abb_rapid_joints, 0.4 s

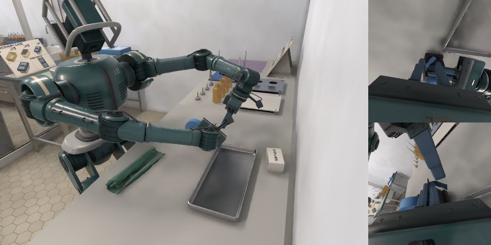R joints 82 -14 -105 30 -8 70 -61, 472 232 952, -45 83 -32, 80 21 -57, 4. L joints 99 44 -101 68 -59 97 41, 506 263 965, -30 -31 -90, 31 -93 21, 29. Torso joints 356. Base. Camera 933 -485 1440, -57 67 -48, 77 63 -5
T_ROB_R: MoveAbsJ [82.2,-14.3,-105.5,30.1,-7.5,70.4,-60.9], vmax, fine, tool0;
T_ROB_R: g_MoveTo 3.7;
T_ROB_L: MoveAbsJ [98.6,43.8,-100.8,68.3,-58.7,96.5,40.7], vmax, fine, tool0;
T_ROB_L: g_MoveTo 29.2;
Set_torso [355.8];
Set_base [0.0,0.0,0.0];

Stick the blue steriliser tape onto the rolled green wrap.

T_ROB_R: MoveAbsJ [82.7,-14.0,-105.6,31.4,-7.6,69.4,-60.6], vmax, fine, tool0;
T_ROB_R: g_MoveTo 6.3;
T_ROB_L: MoveAbsJ [96.1,38.4,-101.0,60.0,-56.0,101.9,37.8], vmax, fine, tool0;
